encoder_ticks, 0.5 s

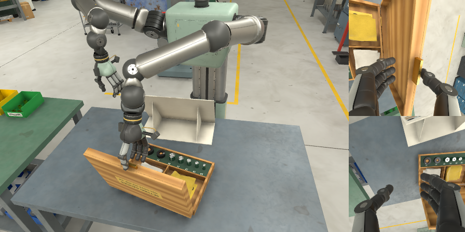R joints 141 60 -129 126 -82 23 63, 418 -326 379, 0 0 -100, 6 100 0, 60, tips 0 -39 145, 23 38 147, 0 38 147, -23 38 146. L joints 106 -10 -122 52 -62 16 -26, 709 -56 308, 33 -1 -94, 94 -6 33, 51, tips 0 36 145, 23 -33 146, 0 -33 146, -23 -33 146. Torso joints 907. Base. Camera 1157 325 919, -72 -33 -61, -37 93 -7
3651,2729,577,3486,1115,2305,2762,60,0,-39,145,23,38,147,0,38,147,-23,38,146,3258,1932,665,2645,1343,2232,1756,51,0,36,145,23,-33,146,0,-33,146,-23,-33,146,907,0,0,2048

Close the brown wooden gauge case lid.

3652,2730,577,3486,1115,2304,2762,60,0,-40,145,23,38,147,0,38,147,-23,38,146,3273,1940,683,2666,1314,2263,1758,41,0,28,144,23,-29,146,0,-29,146,-23,-29,146,907,0,0,2048
